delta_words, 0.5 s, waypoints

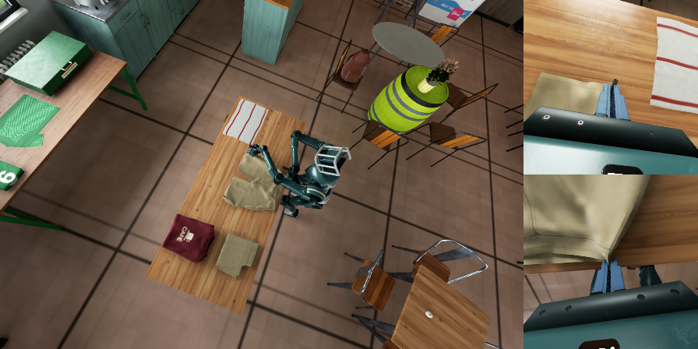R 521 1887 696, -10 99 2, 22 0 97, 3. L 144 1837 906, -58 79 21, 37 2 93, 4. Base. Camera 2724, 14 93 35, 99 -15 0

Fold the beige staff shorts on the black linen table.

R left 5 up 35 near 15 tipnear 2 cw 1 close 1 L left 12 up 45 near 30 tipnear 1 open 2 B500500500
